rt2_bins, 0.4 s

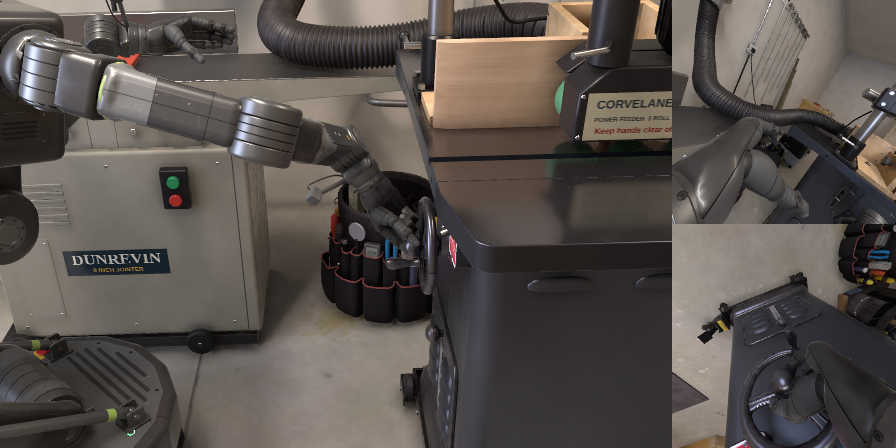R 528 -553 646, -2 -92 -39, 47 34 -81, 22, tips 15 23 125, 15 76 126, 6 43 74, -10 40 66, -21 39 60. L 484 -63 944, 38 -87 -32, -92 -32 -22, 96, tips 15 12 123, 21 -106 124, 4 -106 125, -13 -107 122, -28 -104 102. Camera -404 -1277 1368, 62 61 -50, 69 -72 -2

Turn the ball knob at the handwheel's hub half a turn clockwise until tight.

0 128 128 128 128 128 128 251 128 135 126 129 123 127 128 128 128 128 128 128 128 128 128 128 128 128 128 128 128 0 128 128 128 128 128 128 128 128 128 128 128 128 128 128 128
